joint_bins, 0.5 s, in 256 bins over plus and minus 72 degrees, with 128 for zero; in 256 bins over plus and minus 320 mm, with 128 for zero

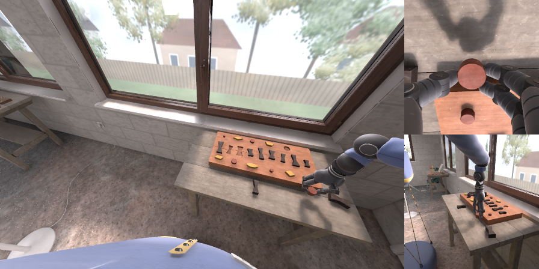R joints 95 67 -117 115 -68 -9 51, 600 -464 66, 1 0 -100, 9 100 0, 33, tips 0 -30 176, 15 27 178, -15 23 178. Torso joints 717. Base. Camera 132 15 796, 68 21 -71, 29 -96 -1

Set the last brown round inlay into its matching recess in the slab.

130 110 131 106 127 139 126 28 128 130 127 128 126 128 128 126 128 129 128 128 128
